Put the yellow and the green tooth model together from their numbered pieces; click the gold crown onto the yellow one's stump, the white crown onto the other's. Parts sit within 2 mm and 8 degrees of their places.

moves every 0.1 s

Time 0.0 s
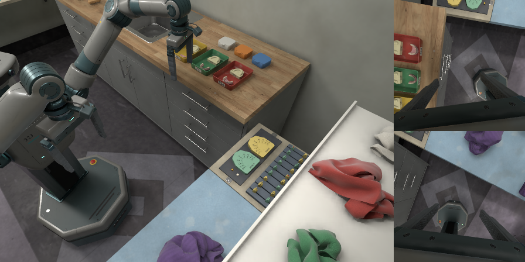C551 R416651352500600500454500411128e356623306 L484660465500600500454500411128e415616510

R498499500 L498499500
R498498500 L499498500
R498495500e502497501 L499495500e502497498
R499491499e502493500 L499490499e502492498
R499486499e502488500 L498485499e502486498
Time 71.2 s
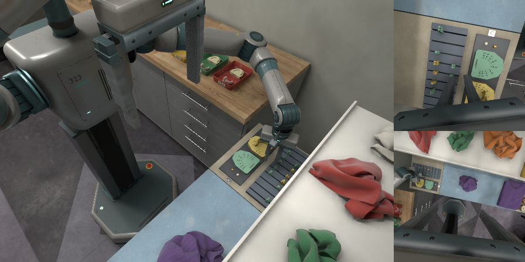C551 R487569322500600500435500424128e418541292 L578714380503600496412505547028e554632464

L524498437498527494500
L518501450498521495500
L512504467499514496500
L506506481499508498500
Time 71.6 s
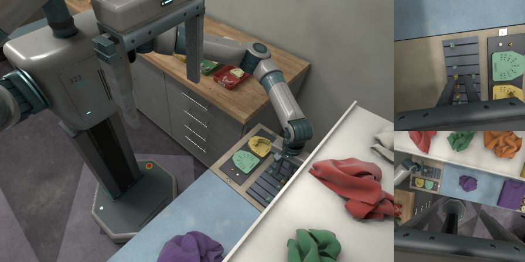C551 R487569322500600500435500424128e418541292 L584714364506600494426509567028e554633448

L503505492
hold
hold
hold
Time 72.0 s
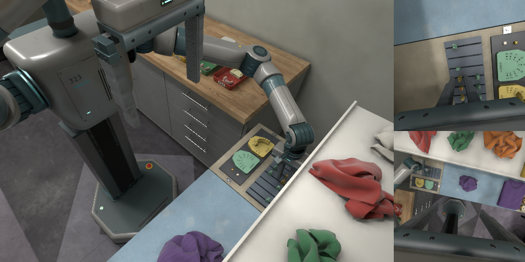C551 R487569322500600500435500424128e418541292 L586716361507600493430510570028e554634446

hold
L499506500
L499512499
L500518498
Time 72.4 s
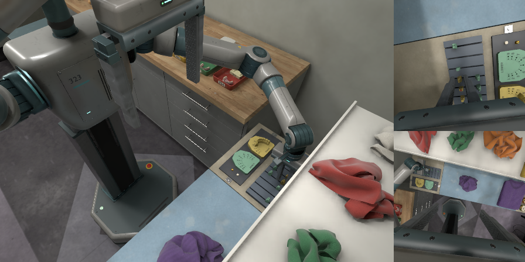C551 R487569322500600500435500424128e418541292 L586719361507600493429510570028e553635445

L500518498500500499497
L500514498
L499508499
hold
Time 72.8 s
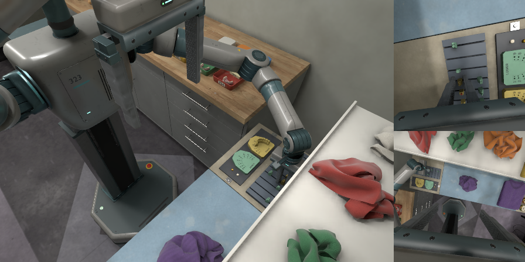C551 R487569322500600500435500424128e418541292 L586723360507599493430510570025e553637444

L498501500
hold
L499499500500501500495
hold
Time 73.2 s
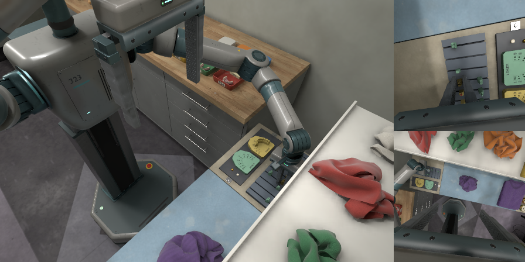C551 R487569322500600500435500424128e418541292 L586723361507599493430510570020e553638444

hold
L498498500500500500500
hold
L498499500500500500494
hold
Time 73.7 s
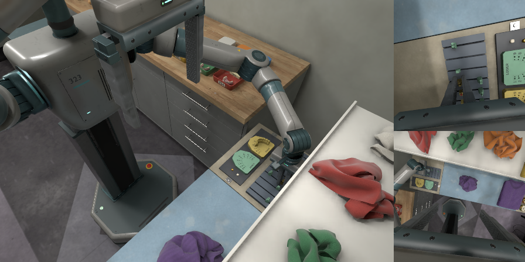C551 R487569322500600500435500424128e418541292 L586723361507599493430510571015e553638444

L499499500500500500495
hold
L499499500500500500495
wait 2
L499493500e501495497
L499486500
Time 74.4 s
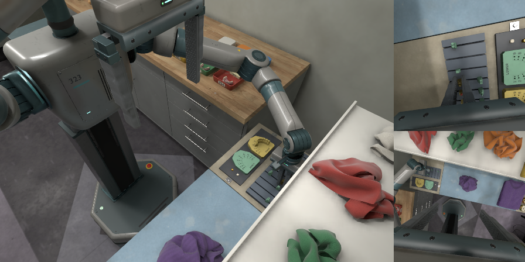C551 R487569322500600500435500424128e418541292 L586723360507599493430510571013e553637444

L498476503500498500500
L495469508500494501500
L489468524500482502500
L481473543500469504500
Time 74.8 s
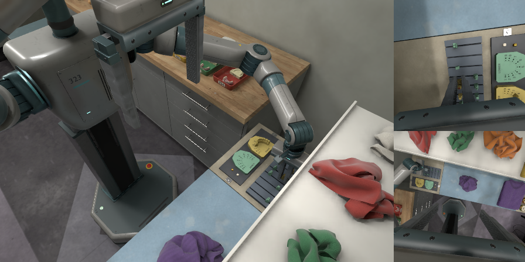C551 R487569322500600500435500424128e418541292 L585715364507600493424510564013e554633447

L473483563501454506500
L467490577501443507500e495494569
L464496584502438507500e491494572
L463499583502439507500
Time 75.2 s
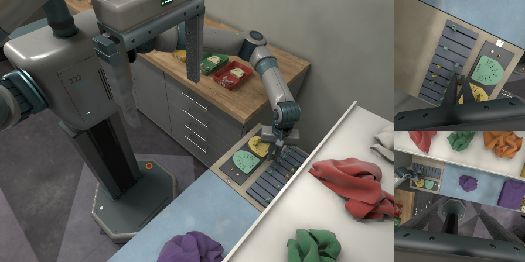C551 R487569322500600500435500424128e418541292 L576711386504600496401505512013e553631467

L468502570503448506500
L475506554503460505500
L484511533502474503500
L491516517
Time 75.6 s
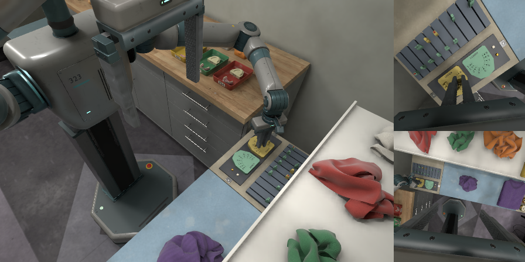C551 R487569322500600500435500424128e418541292 L569714403500600500404500471013e550630484

L496516507
L497514502
hold
hold
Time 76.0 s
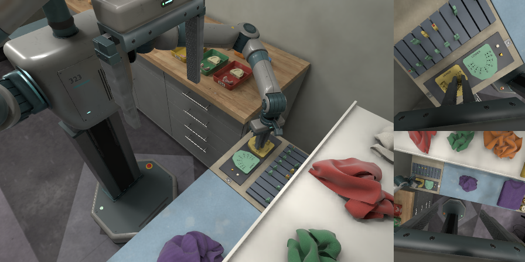C551 R487569322500600500435500424128e418541292 L569718404500600500405500468013e549632484

hold
hold
L499499500
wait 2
L499499501
L498499502
L498500502
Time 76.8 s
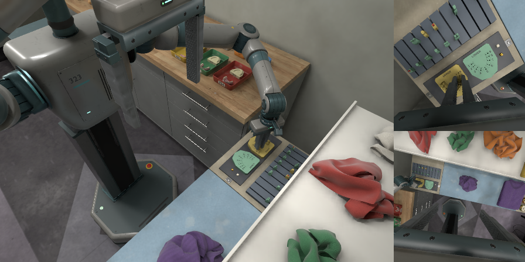C551 R487569322500600500435500424128e418541292 L569718404500600500405500468013e549632485

L498501501
L499503501
L499504500
L499506500
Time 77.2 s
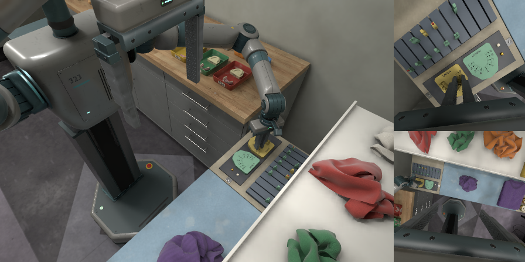C551 R487569322500600500435500424128e418541292 L569719404500600500405500468013e549633485

L498506500
L498506500
L499506500
L499504500
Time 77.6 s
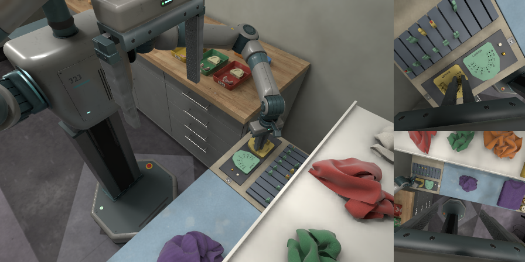C551 R487569322500600500435500424128e418541292 L569722404500600500405500468013e548633485

hold
hold
L499500500500500500515
hold
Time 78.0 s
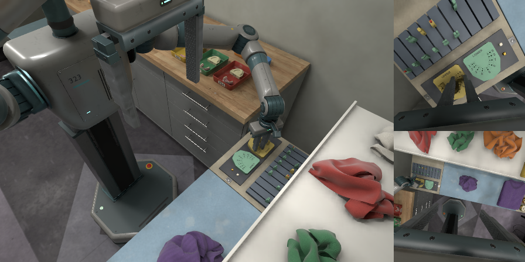C551 R487569322500600500435500424128e418541292 L569722404500600500405500468025e548634484

hold
hold
hold
L498493500
L499487500500501500500
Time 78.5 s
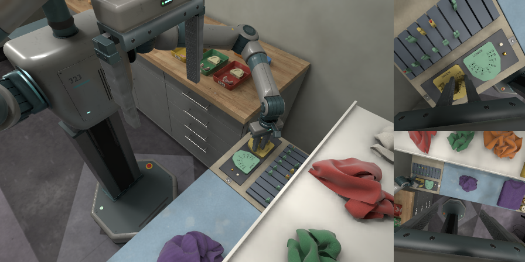C551 R487569322500600500435500424128e418541292 L569722404500600500405500468028e548634484

L500479498500503499500
L503475493500506499500
L511478479499518498500
L521485464498531498500e511497466
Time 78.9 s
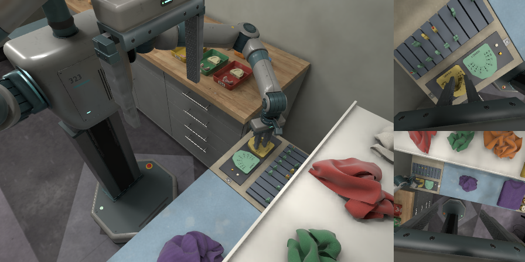C551 R487569322500600500435500424128e418541292 L570716402501600500403500474028e549632484

L533492447498546496500e514500449
L541496435498556495500e515501435
L545497429498561493500e513502429
L544497429499560493500
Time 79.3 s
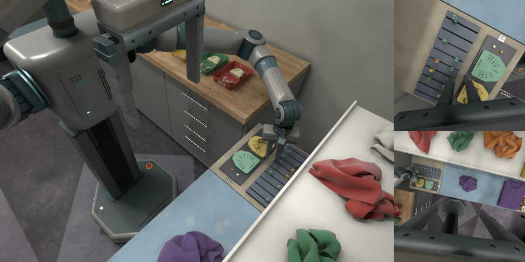C551 R487569322500600500435500424128e418541292 L581715385503600496403504525028e553632467

L537499440499551493500
L528501454499540494500
L517504472499525495500
L508505486
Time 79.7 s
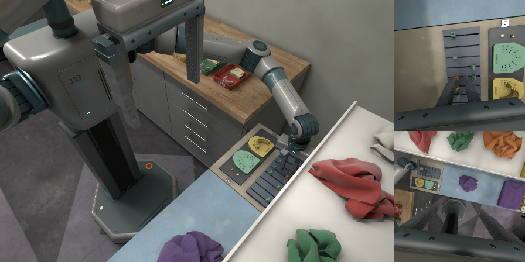C551 R487569322500600500435500424128e418541292 L591715368506600493426509567028e554632451

L503504495
hold
hold
hold
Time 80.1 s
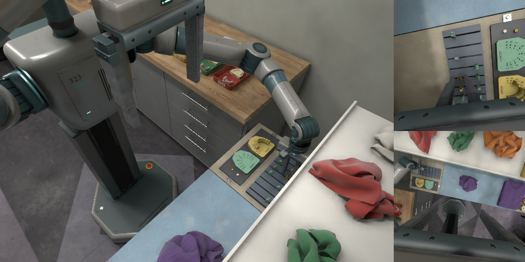C551 R487569322500600500435500424128e418541292 L592716367507599493429510570028e554633450

hold
L498506500
L499513500
L499518499500501500500
